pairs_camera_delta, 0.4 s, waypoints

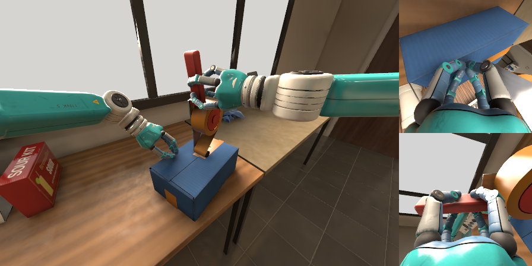R -6 -115 336, -80 -25 55, -28 96 3, 25, tips 0 -19 122, 21 0 122, 0 19 122, -20 0 122. L -89 67 446, 64 62 45, -2 -57 82, 6, tips 0 10 123, 8 0 123, 0 -10 123, -9 0 123. Base. Head -16 30. Camera 401, 0 -87 -50

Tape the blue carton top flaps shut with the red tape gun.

R: position x=-44 y=+34 z=-42 rotation rx=+5.0 ry=+2.1 rz=-3.5 grip=-15 thumb thumb_x=+1 thumb_y=+26 thumb_z=-16 index index_x=-40 index_y=+1 index_z=-34 middle middle_x=+4 middle_y=-39 middle_z=-31 ring ring_x=+37 ring_y=+0 ring_z=-30 | L: position x=+1 y=+2 z=+1 grip=-1 thumb thumb_x=+0 thumb_y=+0 thumb_z=+0 index index_x=+5 index_y=+0 index_z=+1 middle middle_x=+0 middle_y=+0 middle_z=+0 ring ring_x=+0 ring_y=+0 ring_z=+0 | base forward=+0 left=+0 turn_left=+0.0
